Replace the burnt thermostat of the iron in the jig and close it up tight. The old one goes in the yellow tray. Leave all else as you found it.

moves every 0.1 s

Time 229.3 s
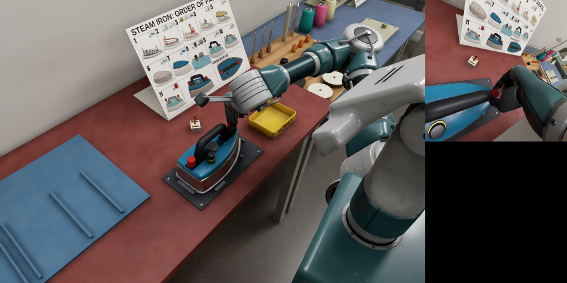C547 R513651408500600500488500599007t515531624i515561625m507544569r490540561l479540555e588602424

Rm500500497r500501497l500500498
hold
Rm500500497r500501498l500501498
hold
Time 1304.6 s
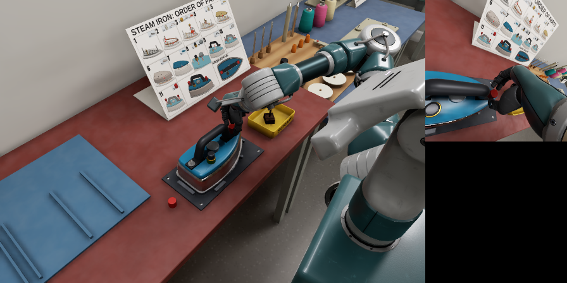C547 R514651408501600500462500592027t515525624i524567625m507568625r490540566l478539560e597602422

R500500498500481501500e524512496
R500500498500481501500
R500500498500481500500
R500500499500481500500
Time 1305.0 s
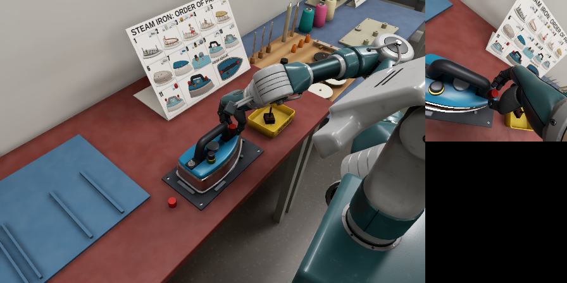C547 R514651408501600500437500578027t515525624i524567625m507568625r490540566l478539560e605607420

R500499499500481500500
R501499498500481500500
R500500498500481501500
R500500499500481501500
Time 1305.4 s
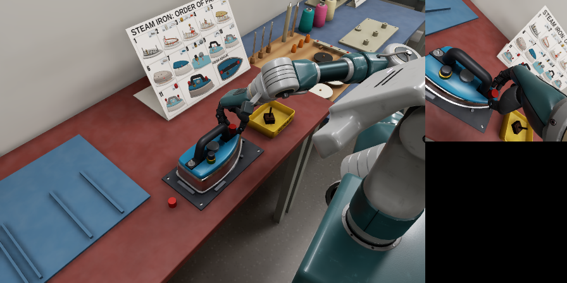C547 R514651408500600501417500556027t515525624i524567625m507568625r490540566l478539560e613612418

R500499499500481500500
R500499498500486500500
hold
hold
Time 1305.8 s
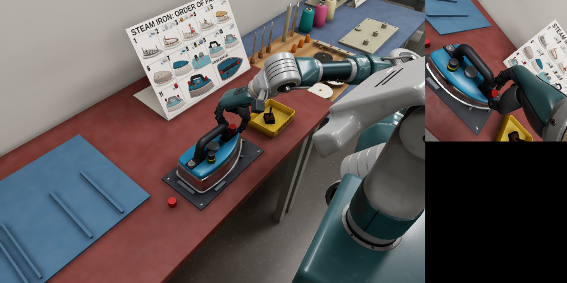C547 R514651408500600501409500542027t515525624i524567625m507568625r490540566l478539560e616615416

hold
Rt500504500i500496500m500496500
hold
Rt500504500i500496500m500496500
Rt500504500i500496500m500496500
